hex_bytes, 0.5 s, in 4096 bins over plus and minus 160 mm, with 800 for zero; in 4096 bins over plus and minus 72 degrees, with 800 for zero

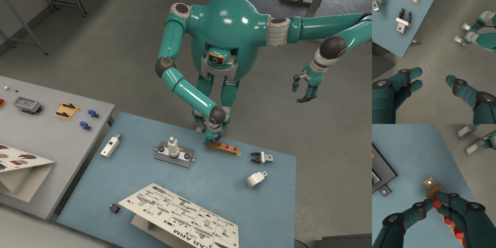R 114 906 449, 0 100 -1, 73 1 68, 4, tips 0 -9 145, 12 12 146, -12 12 146. L 470 666 555, -1 100 1, -23 -1 97, 38, tips 0 28 145, 12 -27 147, -12 -27 146. Base. Camera 967, -1 85 52, 100 1 0

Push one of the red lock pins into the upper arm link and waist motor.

7FF7FC6D4800800800FFF8008008008008008008007EE7FB800800800800800800B2A800800800800800800800800800800800800
